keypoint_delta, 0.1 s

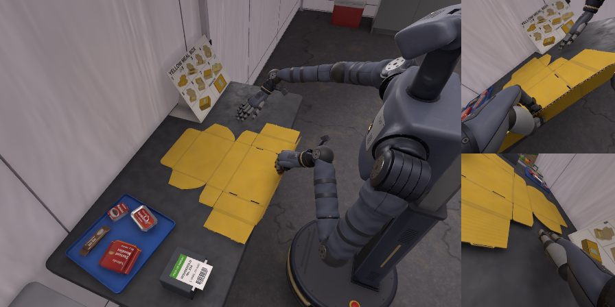R 103 994 1172, -7 100 -5, -83 -9 -55, 30, tips 55 104 74, 27 144 97, 4 154 101, -18 145 98, -40 122 85. L 195 926 772, -9 98 17, 85 16 -49, 0, tips 15 -38 124, 21 -50 125, 5 -50 124, -13 -49 121, -27 -49 109. Base. Camera 1759, -2 73 68, 100 3 0

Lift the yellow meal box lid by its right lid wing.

R494511505494500494494497494t500500500i500500500m500500500r500500500l500500500 L497494493505498510505498510t504470485i498519490m500504498r501506498l500500500 B500500500
